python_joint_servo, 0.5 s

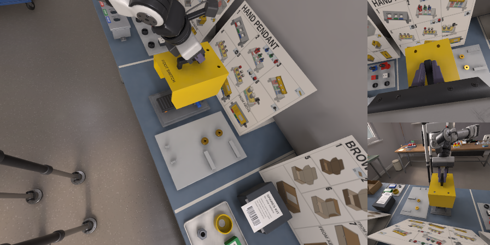R joints -68 104 82 108 101 66 -48, 834 104 270, 62 2 -79, 3 -100 0, 18. Torso joints 641. Base. Camera 586 -208 652, 28 32 -91, 90 -41 14
arm.servo_j([-1.189, 1.819, 1.426, 1.878, 1.768, 1.150, -0.835])
arm.gripper.move(0.018)
torso.move(0.641)
base.move(0.000, 0.000, 0.000)

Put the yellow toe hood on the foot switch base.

arm.servo_j([-1.189, 1.747, 1.527, 1.924, 1.893, 1.091, -0.895])
arm.gripper.move(0.000)
